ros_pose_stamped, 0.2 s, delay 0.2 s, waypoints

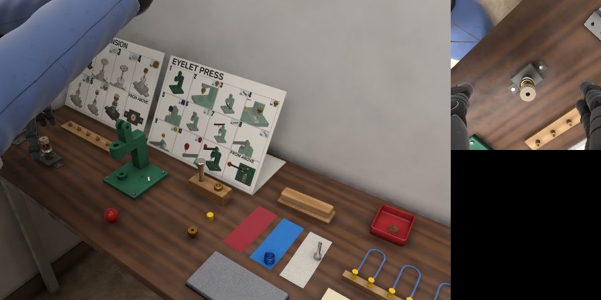R 534 305 97, 1 0 -100, 66 75 1, 152, tips 0 -92 177, 15 91 178, -15 91 178. Base. Camera 103 -750 763, 63 51 -58, 63 -78 0
pose: {position: {x: 0.5343, y: 0.3045, z: 0.0971}, orientation: {x: 0.353, y: 0.936, z: 0.003, w: 0.003}}
gripper: {position: 0.1523}
thumb: {thumb_x: 0.0000, thumb_y: -0.0918, thumb_z: 0.1768}
index: {index_x: 0.0152, index_y: 0.0911, index_z: 0.1784}
middle: {middle_x: -0.0152, middle_y: 0.0907, middle_z: 0.1778}
base: {forward: 0.0000, left: 0.0000, turn_left: 0.000}

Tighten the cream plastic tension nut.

pose: {position: {x: 0.5305, y: 0.2996, z: 0.1562}, orientation: {x: 0.295, y: 0.956, z: 0.001, w: 0.001}}
thumb: {thumb_x: 0.0000, thumb_y: -0.0925, thumb_z: 0.1769}
index: {index_x: 0.0152, index_y: 0.0909, index_z: 0.1785}
middle: {middle_x: -0.0152, middle_y: 0.0908, middle_z: 0.1777}
base: {forward: -0.0001, left: 0.0005, turn_left: 0.000}
